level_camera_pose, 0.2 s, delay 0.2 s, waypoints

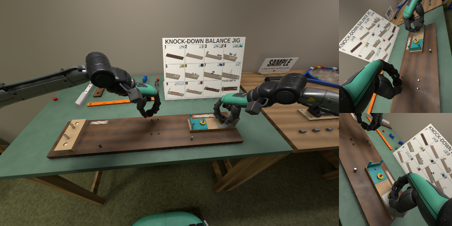R 217 359 323, 0 100 1, -57 -1 82, 24, tips 15 26 124, 23 65 124, 6 66 124, -10 41 65, -21 39 59. L -70 326 321, -1 100 0, -71 -1 -71, 23, tips 16 -27 125, 24 -64 125, 7 -66 126, -10 -41 61, -21 -40 56. Base. Head -5 38. Camera 433, 1 72 70, 100 -1 0
R554590331500600501443499582024t500500500i500500500m500500500r500500500l500500500 L483581330499600500429499429023t500500500i500500500m500500500r500500500l500500500 B500500500 E500500

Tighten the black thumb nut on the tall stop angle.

R554590331500600501443499582007t501516495i499493498m500491498r500500498l500500498 L482582330500600500430500429008t500496499i500501500m500503499r500500499
